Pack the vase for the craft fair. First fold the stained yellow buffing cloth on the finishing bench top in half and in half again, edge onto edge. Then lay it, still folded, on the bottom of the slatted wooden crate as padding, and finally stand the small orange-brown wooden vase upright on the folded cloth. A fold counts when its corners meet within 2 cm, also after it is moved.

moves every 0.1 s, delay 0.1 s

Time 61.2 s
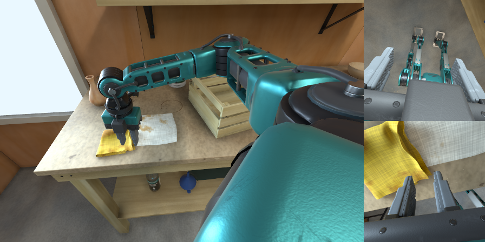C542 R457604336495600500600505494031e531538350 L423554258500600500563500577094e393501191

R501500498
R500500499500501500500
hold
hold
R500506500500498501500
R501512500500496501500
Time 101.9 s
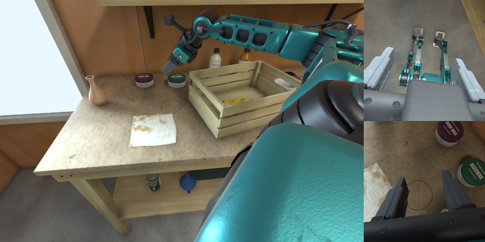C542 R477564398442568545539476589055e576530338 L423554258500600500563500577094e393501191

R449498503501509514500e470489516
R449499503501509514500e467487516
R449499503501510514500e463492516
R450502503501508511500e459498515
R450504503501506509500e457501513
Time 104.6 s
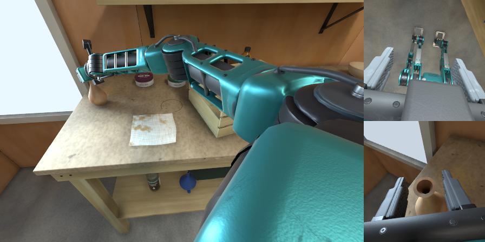C542 R400580407437547562571500571055e498538341 L423553258500600500563500577094e393501191

R494505507
hold
hold
hold
R499500500500500500460
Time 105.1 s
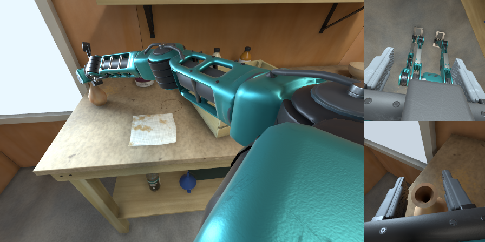C542 R398582409437547562571500571055e494539338 L423553258500600500563500577094e393501191

R499500500500500500460
R500500499500500500460
R500500500500500500460
R500500500500500500460
R500500500500500500467
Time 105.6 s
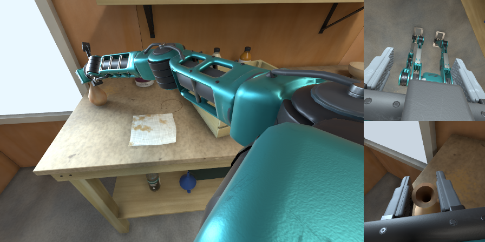C542 R398582410438547562571500571033e494539338 L423553258500600500563500577094e393501191

hold
hold
R500496500e500494500
R500489500
R500483499
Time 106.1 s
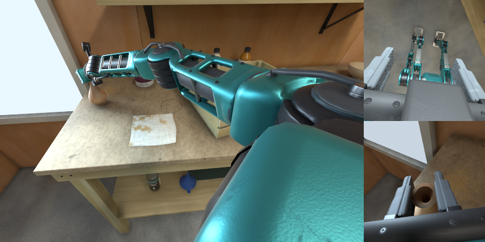C542 R398580409437547562571500571033e494538338 L423554258500600500563500577094e393501191

R500483500
R500486501
hold
R500498500
hold
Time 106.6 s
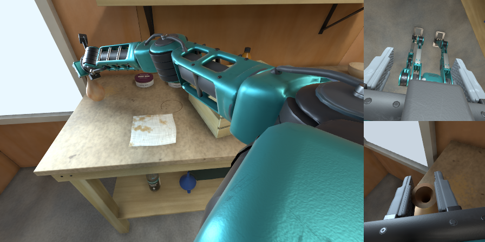C542 R398575409438547562571500571033e495535339 L423554258500600500563500577094e393501191

hold
R509496500500503500500
R521492500500506500500
R535487500500509500500
R545484500500512500500
R550481500500513500500
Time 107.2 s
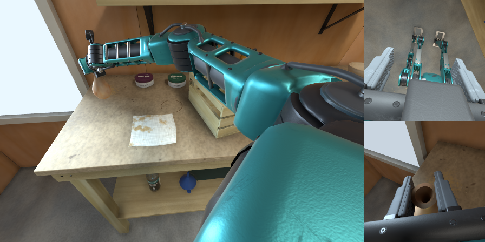C542 R412570409447547570580500561033e509530346 L423554258500600500563500577094e393501191

R552480499500514500500
R553480499500515500500e538487507
R553481500500515500500e536486504
R553482500500514500500
R554482499499514499500
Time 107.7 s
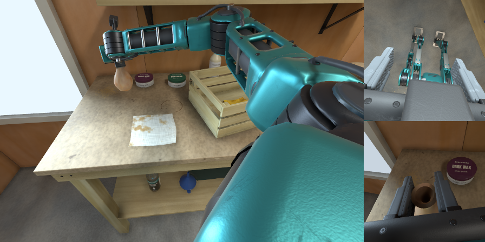C542 R441559409467546582593500537033e531524350 L423554258500600500563500577094e393501191

R554481499499515499500
R553481499500515500500
R553481499500515500500
R554481499499515499500
R554481498499515499500
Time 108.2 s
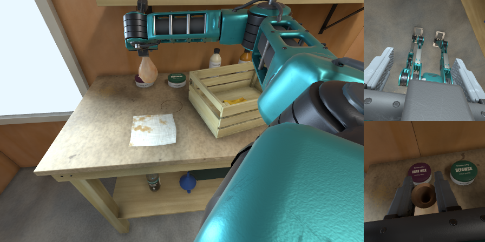C542 R471548408491547588599500510033e549522349 L423554258500600500563500577094e393501191

R554482498500515500500e527497493
R554483498500515500500
R555485498499515500500
R556489498499515499500
R557493498500515499500
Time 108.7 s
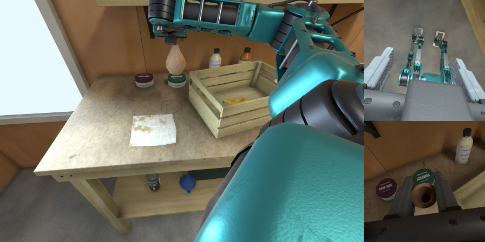C542 R501540407516547587598500482033e564523344 L423554258500600500563500577094e393501191

R557497497500515500500
R556500496499515500500
R556501497500514499500
R557502497500514499500
R556502496500515500500
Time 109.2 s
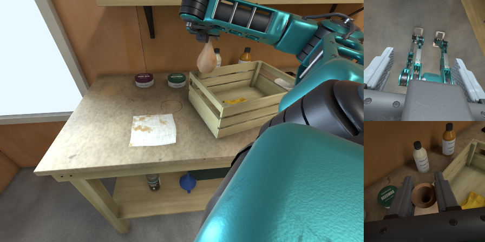C542 R536540405541547578588500453033e579530336 L423554258500600500563500577094e393501191

R555501496500515500500
R555502496500514500500e519514482
R556503495500514500500e517516483
R553508495500515500500e514513485
R547516496500515500500e513505486
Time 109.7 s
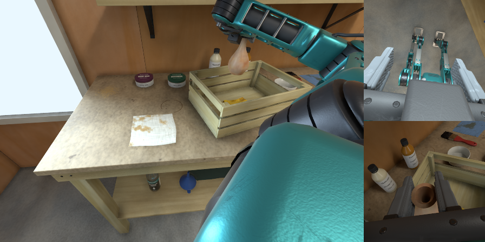C542 R564542403560547565574500432033e589537327 L423554258500600500563500577094e393501191

R532528497500509500500e513497486
R517536498e511497487
R507541499
R502543500
R499541500499500500500
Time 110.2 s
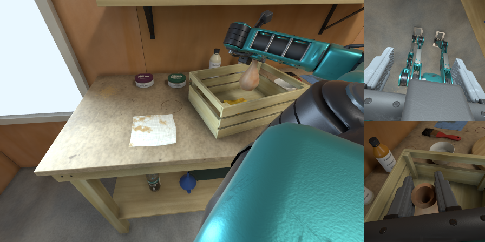C542 R574562403565547560568500427033e594536321 L423554258500600500563500577094e393502191

R499536499
R499530499
R500525500
R500518500
R499512499
